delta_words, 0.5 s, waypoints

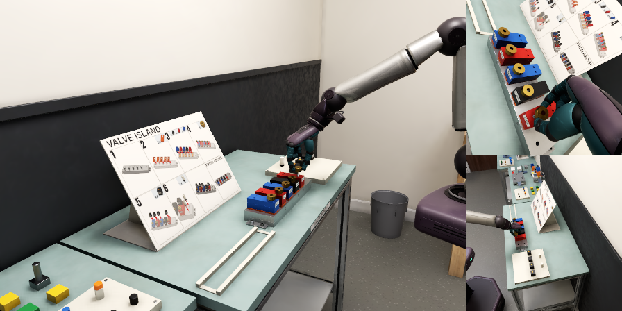R 199 374 1078, 0 100 -1, -99 0 -17, 9, tips 15 31 124, 15 66 125, 6 45 63, -10 43 56, -22 42 50. Base. Camera 472, -1 29 96, 100 3 0

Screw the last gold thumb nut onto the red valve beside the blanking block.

R down 9 near 1 tipaway 1 close 9t501513496i502488497m500500500r500500500l500500500 B500500500
